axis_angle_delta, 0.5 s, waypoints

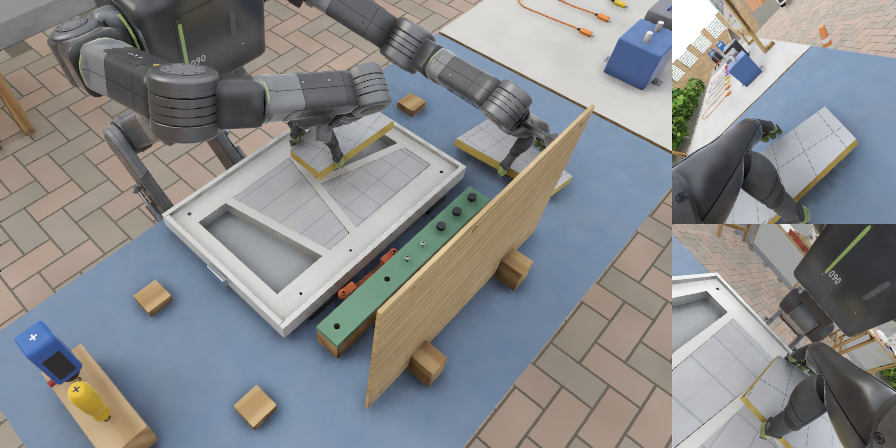R 357 26 120, 0 4 -100, -98 -19 0, 92, tips 16 -9 124, 21 99 126, 4 97 125, -12 98 122, -28 96 107. L 635 375 41, 0 0 -100, -14 -99 0, 96, tips 15 16 120, 21 -110 122, 4 -111 123, -12 -112 119, -28 -108 99. Base. Camera 925 -498 904, -42 43 -80, 71 70 0

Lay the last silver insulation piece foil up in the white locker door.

right position: -2.9 6.3 -3.1; rotation: 0.09 -0.01 -1.00 10.4; gripper: 7.7; thumb: 0.0 2.1 0.3; index: 0.0 -0.8 0.2; middle: 0.1 -1.0 0.0; ring: 0.1 -0.6 0.1; little: 0.0 0.0 0.1
left position: 0.0 0.0 0.0; thumb: 0.0 0.0 0.0; middle: 0.0 0.0 0.0; ring: 0.0 0.0 0.0
base: 0.0 0.0 0.0
